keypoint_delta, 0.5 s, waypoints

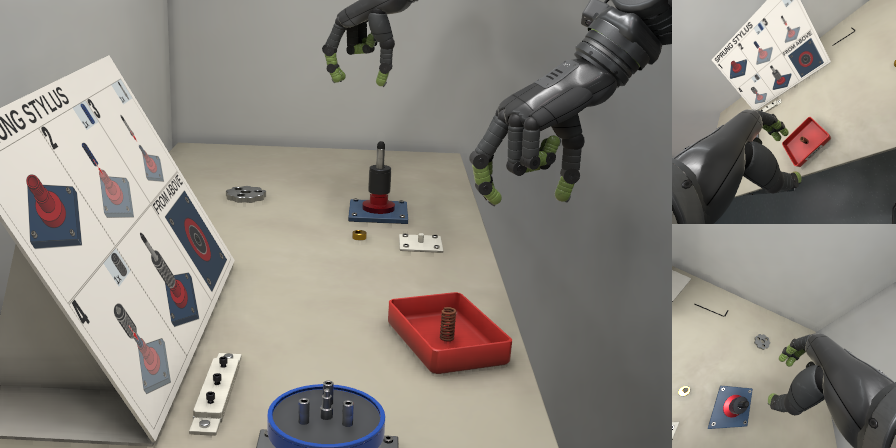R 41 217 1307, 0 100 0, -92 0 40, 53, tips 14 13 125, 24 80 125, 7 80 125, -10 40 66, -21 39 60. L 204 256 864, 0 100 0, 99 0 11, 60, tips 15 -9 124, 24 -84 125, 6 -84 125, -10 -40 66, -21 -39 60. Base. Camera 427, 1 33 94, 100 -3 0

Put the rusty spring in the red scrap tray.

done
